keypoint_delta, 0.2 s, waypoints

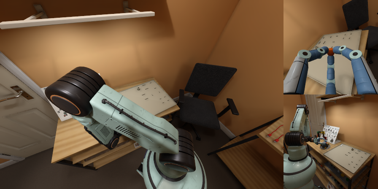R -38 566 367, 52 15 84, 45 79 -42, 13, tips 0 -14 146, 13 7 147, -13 8 146. Base. Head -48 48. Camera 1553, 0 74 67, 100 0 0

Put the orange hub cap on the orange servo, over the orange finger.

R491501493485505505479482517t500505498i492495496m509495495 B500500500
